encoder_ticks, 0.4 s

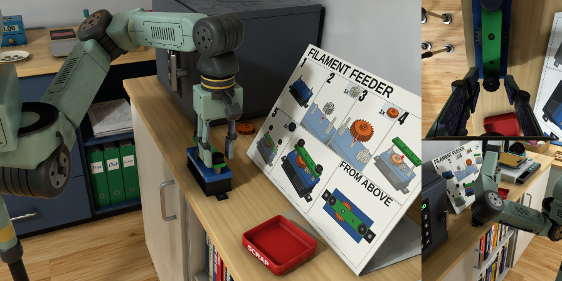R joints -62 114 65 119 57 98 21, 584 -39 958, 0 0 -100, 100 6 0, 39. Torso joints 554. Base. Camera 343 -724 1405, 27 82 -50, 95 -31 0
1344,3349,2787,3400,2693,3163,2292,39,554,0,0,2048

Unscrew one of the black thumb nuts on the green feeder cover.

1345,3351,2786,3399,2691,3164,2292,35,554,0,0,2048
